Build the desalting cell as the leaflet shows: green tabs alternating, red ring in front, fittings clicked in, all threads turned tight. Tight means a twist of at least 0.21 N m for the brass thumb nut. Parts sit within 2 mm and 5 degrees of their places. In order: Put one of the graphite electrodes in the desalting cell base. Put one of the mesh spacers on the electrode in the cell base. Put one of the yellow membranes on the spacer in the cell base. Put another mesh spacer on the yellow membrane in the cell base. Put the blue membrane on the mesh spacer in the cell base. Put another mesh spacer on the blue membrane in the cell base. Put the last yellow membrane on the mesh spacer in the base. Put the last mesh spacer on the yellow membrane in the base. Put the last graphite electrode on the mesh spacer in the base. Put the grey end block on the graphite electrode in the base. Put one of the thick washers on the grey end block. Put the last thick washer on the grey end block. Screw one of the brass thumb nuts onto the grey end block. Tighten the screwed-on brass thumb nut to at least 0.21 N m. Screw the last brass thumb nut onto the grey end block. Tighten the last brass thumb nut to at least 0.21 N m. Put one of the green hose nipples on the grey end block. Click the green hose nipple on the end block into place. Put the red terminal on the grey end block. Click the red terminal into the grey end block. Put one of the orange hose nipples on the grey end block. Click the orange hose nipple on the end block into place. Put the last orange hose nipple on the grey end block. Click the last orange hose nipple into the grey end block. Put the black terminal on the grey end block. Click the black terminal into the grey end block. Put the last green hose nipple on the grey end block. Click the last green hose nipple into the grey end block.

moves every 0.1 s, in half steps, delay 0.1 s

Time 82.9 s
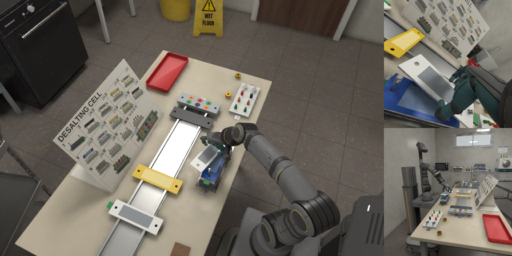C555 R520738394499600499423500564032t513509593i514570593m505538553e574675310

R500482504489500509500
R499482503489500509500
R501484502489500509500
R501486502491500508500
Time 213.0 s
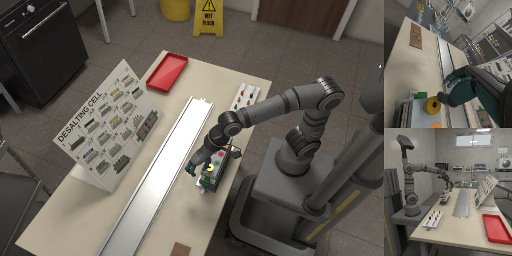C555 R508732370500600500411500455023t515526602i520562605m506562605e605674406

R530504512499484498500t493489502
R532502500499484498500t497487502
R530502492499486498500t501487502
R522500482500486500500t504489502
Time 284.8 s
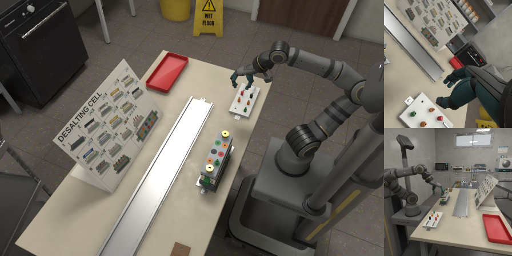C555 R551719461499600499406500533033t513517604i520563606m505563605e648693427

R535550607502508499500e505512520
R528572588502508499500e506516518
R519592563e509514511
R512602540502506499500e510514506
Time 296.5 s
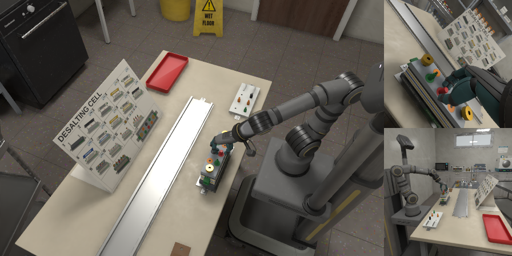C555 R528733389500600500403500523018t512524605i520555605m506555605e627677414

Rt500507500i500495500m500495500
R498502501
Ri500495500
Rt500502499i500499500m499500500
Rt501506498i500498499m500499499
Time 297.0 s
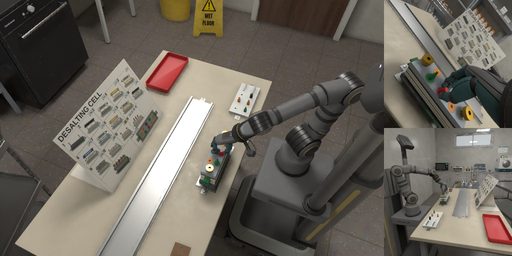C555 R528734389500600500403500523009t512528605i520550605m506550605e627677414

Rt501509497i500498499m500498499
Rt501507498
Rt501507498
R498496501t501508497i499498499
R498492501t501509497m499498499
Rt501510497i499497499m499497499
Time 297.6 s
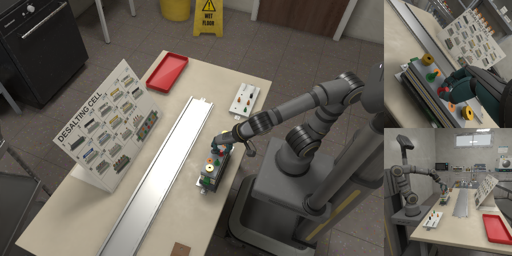C555 R528734389500600500403500523007t512530604i520549605m506550605e627677414

hold
Rt502511497i500496499
R498494504m500497499
hold
Rt501511496m500496498
Rt501508497i499497499m500498499
R498496501t500503499i500499500m500499500
R498498501t500499500i500501500m500501500
R498500501t500499500i500502500m500502500
Rt500498500i500502500m500503500
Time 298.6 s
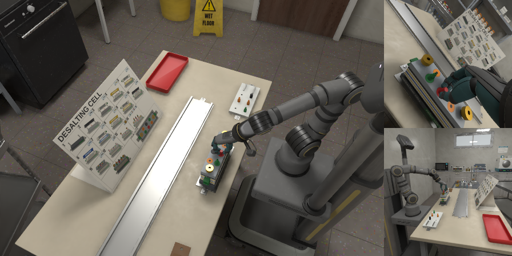C555 R528733389500600500403500523007t512529605i520549605m505549605e627678415

Rt500498500i500503500m500503500
Rt500494500i500506500m500506500
R499498503t501489499i500511500m500511500
R500492504t501490500
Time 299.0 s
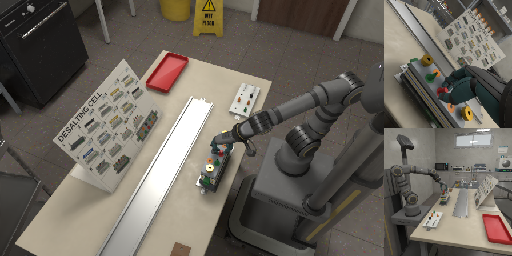C555 R528733389500600500403500523014t512526605i520553605m505553605e627677414

R503470512e505504513
R506452526t500497500
R518456562500502500500
R529474597
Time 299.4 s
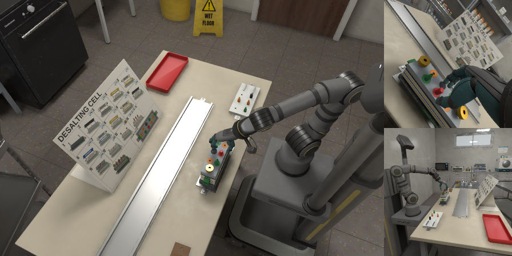C555 R528729390500600500403500523033t513517605i520562605m505562605e628678416

R539490621500504500500
R541496629
R542500631500504500500e554538529
R540500632e547538526
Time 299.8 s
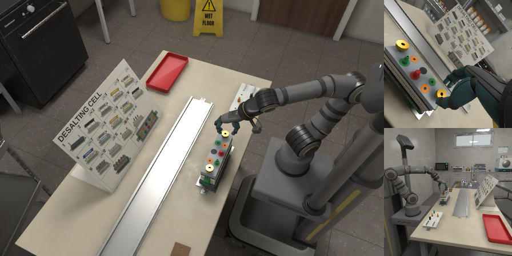C555 R534726409499600500403499524033t513516604i520562605m505562605e637683421

R540500632502504499500e541536522
R539500630e535532516
R541500629502504499500e528528516
R540500632502504499500e522524515
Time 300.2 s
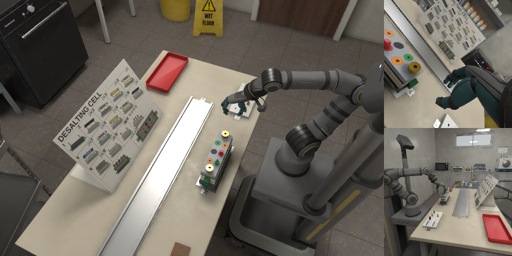C555 R540726428499600499403499526033t513516604i520562605m505562605e645690425

R540504632502504499500e516520516
R538510628502504499500e511518519
R536526620502504499500e509516520
R534544610502504499500e507516519
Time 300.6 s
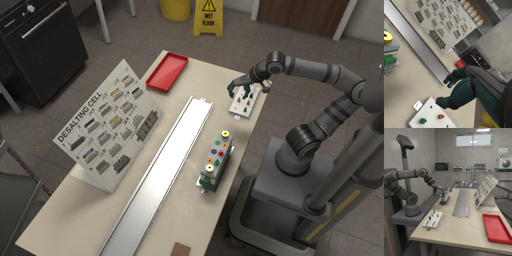C555 R548726454499600499404500528033t513516604i520562605m505562605e649694428

R526568587502504499500e506514515
R519586563502504499500e506512510
R509588534502504499500e504508507
R505578516
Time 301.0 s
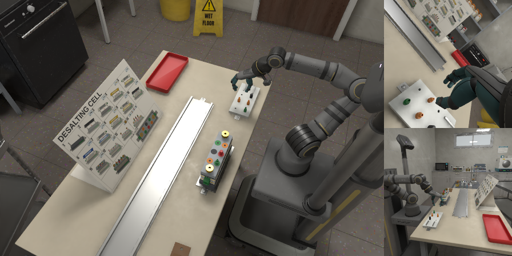C555 R554737470500600499405500530033t513516604i520562605m505562605e650697431

R500548504
R498524501
R498506501
hold
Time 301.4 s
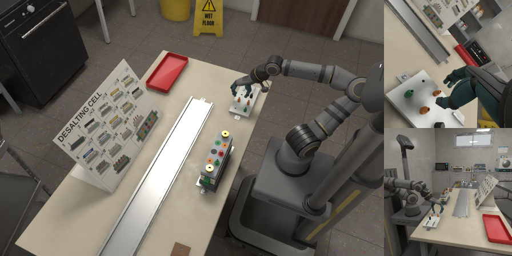C555 R554747472500600500405500531033t513516604i520562605m505562605e650697432

hold
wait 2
R496518500t500506500i500495500m501496500
R496534500t500512500i500490500m501490500
R496540500t500512500i500489500m500489500
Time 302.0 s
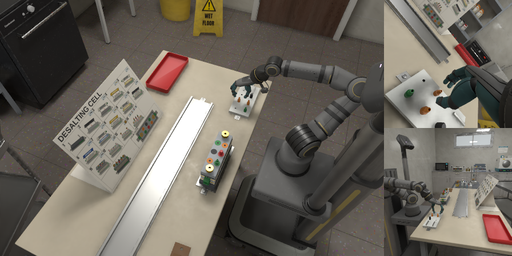C555 R554748472500600500405500531032t513517604i520561605m505562605e650697432

R498532501t500510500i500490500m500489500
R498520501t500503499i499498500m500499500
Rt500501500i500499500m500499500
R498504501i500499500
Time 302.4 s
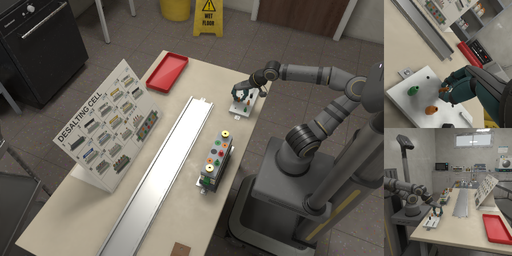C555 R554754472500600500405500531009t513528604i520551605m506551605e649697432

R498502501t500505499i500497499m500497499
Rt501509497i499495498m500495498
Rt501509497
Ri499496499
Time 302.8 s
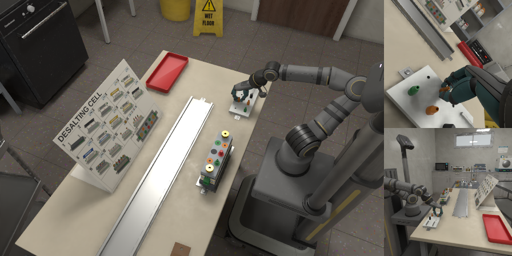C555 R554754472500600500405500531006t513530604i520549605m506549604e649697432

hold
R498494501t501506498
R498486501t500504499i499497499m500499500
R498460501
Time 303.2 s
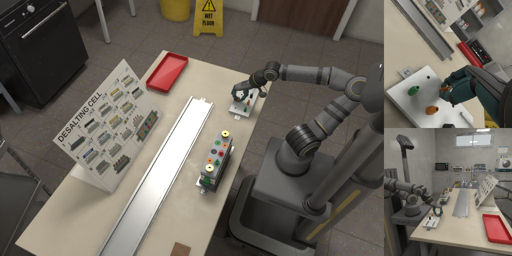C555 R554754472500600500405500531006t513530604i520550605m506549604e649697432

R499430498
R498400497e503502498
R496384489500498500500
R488382468500496500500t501506498i500496499m499498499
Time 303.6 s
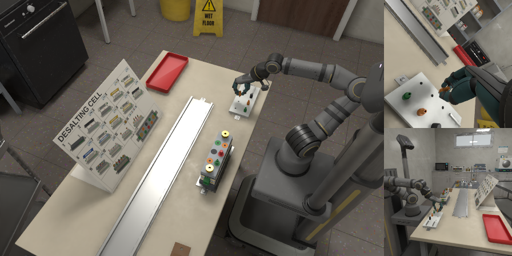C555 R554741471500600500405500531007t512530604i520550605m506549604e650696431

R482394441t501507498m499497499
R472420412500496500500t501508498
R466448395497496499500t501507498e492484482
R462474381497496499500t501507498i499495499m500497499e493486483
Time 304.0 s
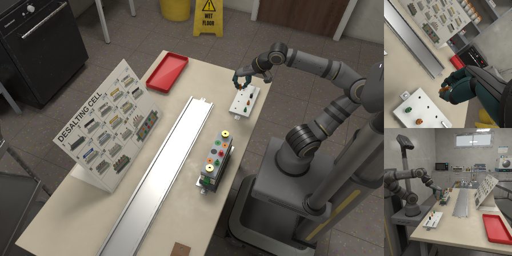C555 R550724460500600501404500529005t513531604i520550605m505549604e648694429

R460490377498496501500t501507498i499494498e491486484
R461498374500496500500e488482484
R461502374e481478483
R461502374498496501500e475476485
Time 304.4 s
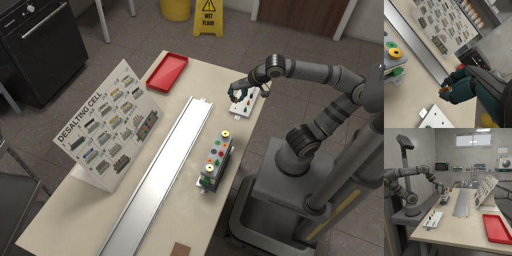C555 R544721439500600501404500527005t512530604i521549605m505548604e647691426

R460502373e468472484
R460502373497496499500e462470483
R461502374e457466481
R462512381498496501500e453468479
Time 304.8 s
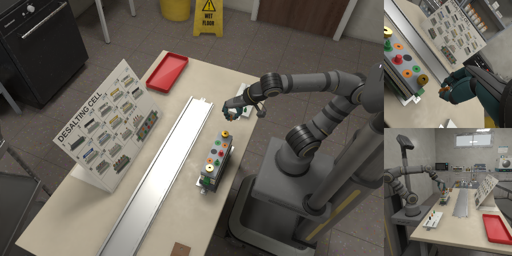C555 R537722417500600501403500525005t512530604i521549605m505548604e641686423

R465526393498496501500
R476544424
R487552459
R495542487498498501500
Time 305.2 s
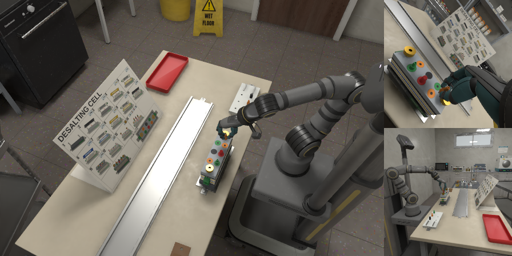C555 R532725401500600501403500524005t512530604i521549605m505548604e634681419

hold
hold
hold
hold
hold
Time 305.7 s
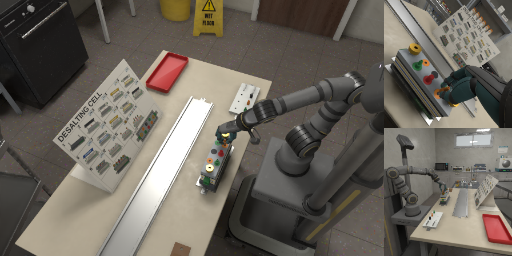C555 R532731399500600500403500523005t512530604i521549605m505548604e633681418

hold
R501500502500500504500
R504502502501500509500
R504504502501500509500
hold
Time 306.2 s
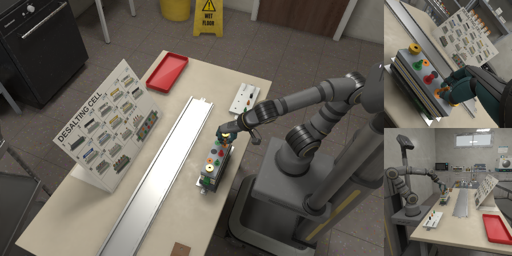C555 R532731399497600500403498523005t512530604i521549605m505548604e634681418

R501504502
R499504503
hold
R497502502
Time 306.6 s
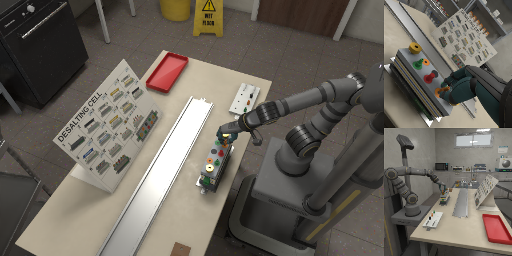C555 R532732399495600500403495523005t512530604i521549605m505548604e636682418

R498502501
hold
R500502500
hold
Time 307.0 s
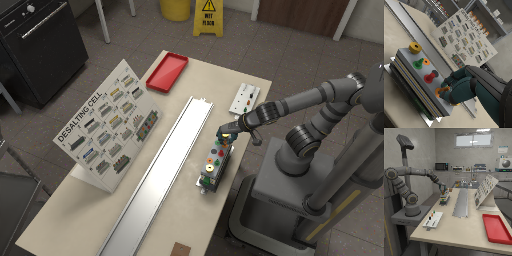C555 R532732399495600500403495523005t512530604i521549605m505548604e636682418

R501500502
R499500503
R499502503
R498504501
R498504501
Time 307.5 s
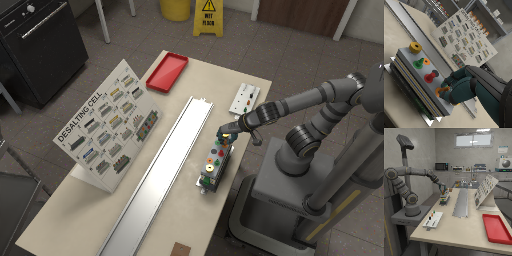C555 R532732399495600500403495523005t512530604i521549605m505548604e636682418

hold
hold
hold
R498504501t501504499i499497499m500498499
R498506501t501500500i500499500m500499500
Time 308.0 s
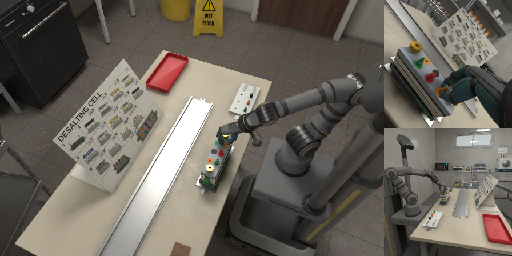C555 R532733399495600500403495523005t512530604i521549605m505548604e636682418

R499506503t500499500i500501500m500501500
Rt500499500i500502500m500502500
Rt500498500i500503500m500503500
R498500501t500497500i500503500m500504500
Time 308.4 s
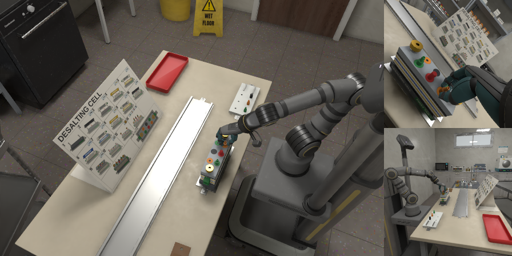C555 R532734399495600500403495523009t513528604i521551605m505549604e636682418

R497498499500500496500i500503500
R495492499499500491500t500497500m500503500
R496478500499500491500m500502501
R497464502i499501500
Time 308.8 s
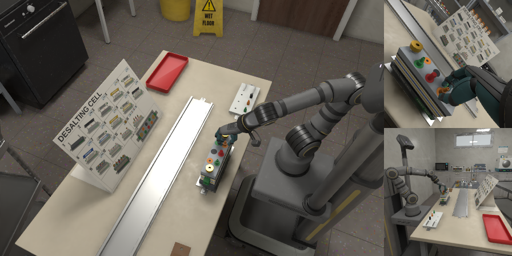C555 R532733399497600500403497523015t512526604i521553605m505553604e635681418

R499464503501500497500
R501472502
R514486504
R526494508
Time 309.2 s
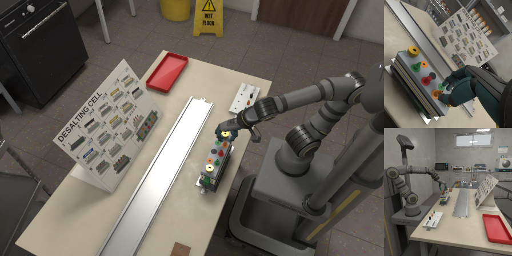C555 R532728399500600500403500523017t512525604i520554605m505554605e633681418

R524498509
R513500506
hold
hold
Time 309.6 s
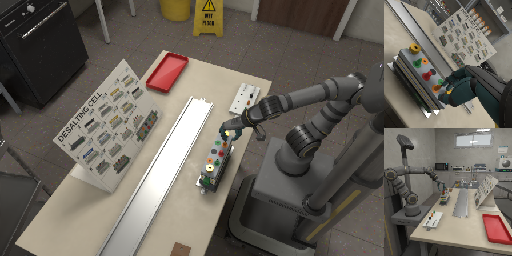C555 R536727400500600500403500523017t512525604i520554605m505554605e637683419

hold
R500502500
R500506500
R498510501
R498514501
R499520503
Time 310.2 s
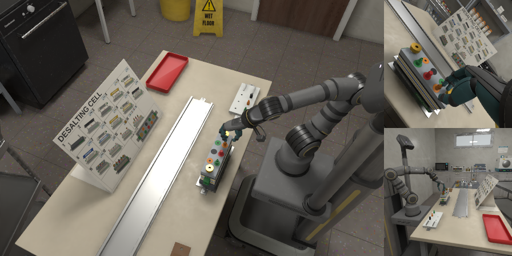C555 R536728399500600500403500523017t512525604i520554605m505554605e637683419

R499526503e499502505
R501526502i501502501
R501522502i501504502
R501512502
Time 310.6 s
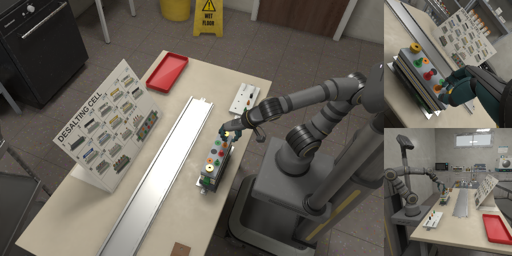C555 R535729399498600500403498523015t512525604i519552604m505554605e637683420

R501504502i501505502
R501496502i501505502
R498492501i501505502
R485490497
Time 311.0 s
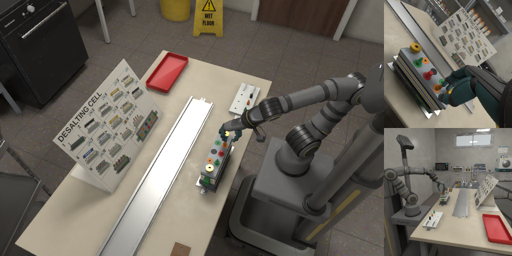C555 R536728399499600500403499523016t512525604i520554605m505554605e637683420

R472496496i500501500
R475518496i499498499
R485538497i499497499
R496540500
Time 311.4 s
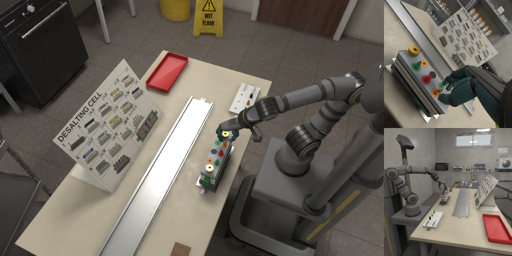C555 R533728399500600500403500523018t512524604i521557606m505554605e634681419

R498530501
R499516503
hold
hold
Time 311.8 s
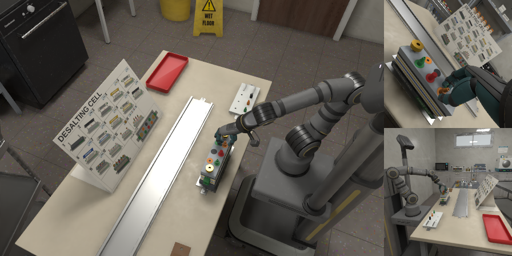C555 R532734399500600500403500523017t512524604i520555605m505554605e633681418

hold
R498500501t500502500i500497500m501497500
R498502501t500505500i500495500m501495500
Ri500494500m500495500
Rt500504500i500495500m500496500
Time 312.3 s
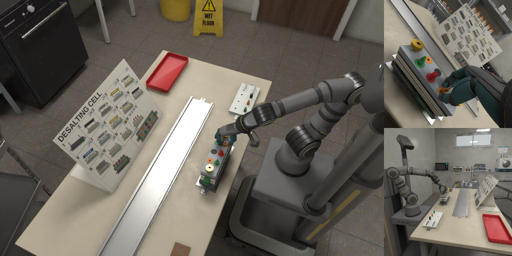C555 R532734399500600500403500523013t512526604i520552606m506552605e633681418

Rt500502499i500499499m500499499
Rt501505498i500498499m500498498
Rt501509497i499497498m499496498
Rt501510497i499496499
R499494503m500496498
R499492503i499496499m500496498
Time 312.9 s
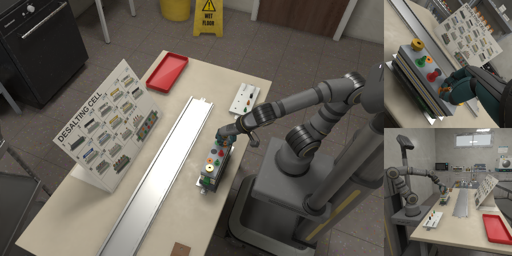C555 R532735399500600500403500523006t513530604i520549605m505548605e633681418

hold
R498492501t501509497i499495498
hold
hold
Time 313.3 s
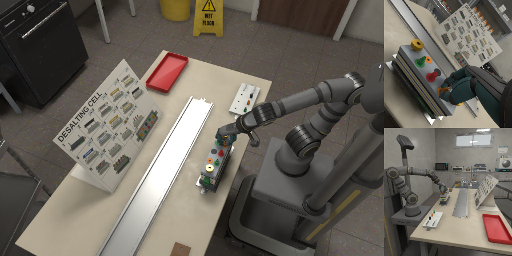C555 R532734399500600500403500523006t513530604i520549605m505548605e633681418

hold
R499498503t500505498i500498499m500498499
Rt500501500i500501500m500501500
R499500503t500499500
Rt500498500i500502500m500502500
R498502501t500498500i500502500m500502500
Rt500497500i500503500m500503500
R498498501t500492500i500509500m500509500
R499492503t500490500i500511500m500511500
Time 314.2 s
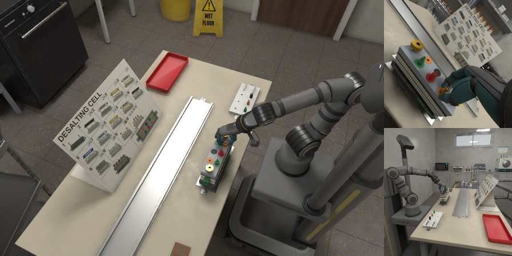C555 R532734399500600500403500523011t512527604i520551605m505551605e633681418

R503468510
R510448524
R527450558e536522525
R543468593e554536533
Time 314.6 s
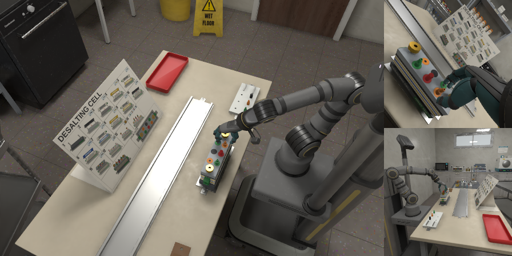C555 R533730400500600500403500523031t512517604i520562605m505562605e634681418

R554488617e564548534
R557496624e563556537
R558500626e557558534
R558502626e551556528
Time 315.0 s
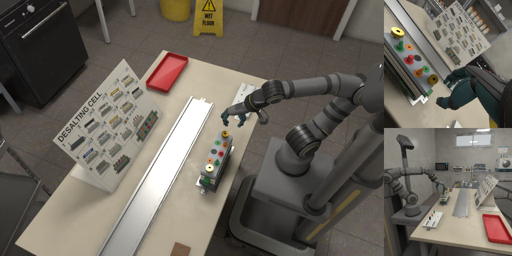C555 R540726415500600500403500523033t512517604i520562605m505562605e644689424

R558502626e545552518
R558502626e538546513
R558504626e532542511
R557508624e525538511
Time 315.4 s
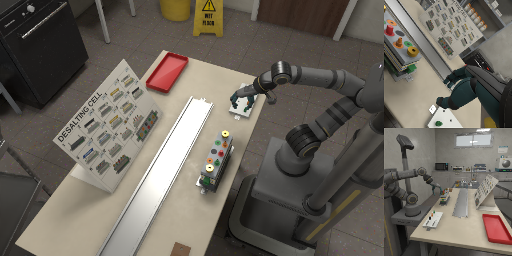C555 R551726439499600500403500523033t512517604i520562605m505562605e653698429

R554526617e522536510
R548544606e519536509
R538570584e520534507
R527586563e518532503
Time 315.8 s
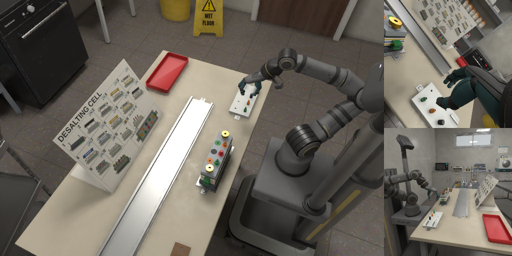C555 R560729459499600500403500523033t512517604i520562605m505562605e657705431

R514590536
R506578518
R500550504
R500524500
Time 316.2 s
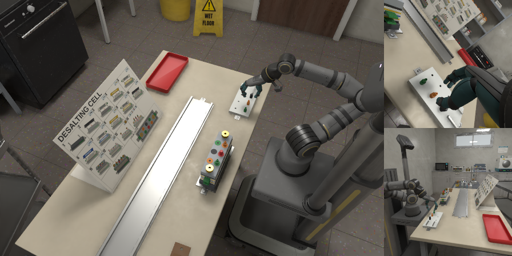C555 R564742467500600500403500523033t512517604i520562605m505562605e660710431

hold
hold
hold
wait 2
R497518502t501506500i500495500m500495500
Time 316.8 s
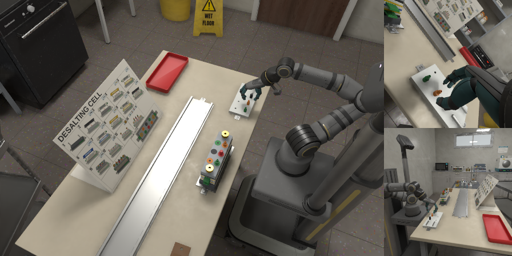C555 R564747467500600500403500523033t512517604i520562605m505562605e661710430

R496534500t501511500i500490500m500490500
R496540500t500512500i500489500m500489500
R497532499t500506500i500493500m500494500
R498520501t500503499i500499499m500499499
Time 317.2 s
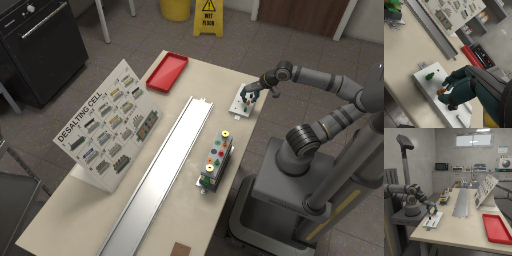C555 R564751467500600500403500523016t513525604i520554605m505554605e661710430

Rt500499500i500499500m500499500
R498504501t500503500i500496500m500496500
Rt500502501i500497501m500497501
Rt500503500i500497500m500497500
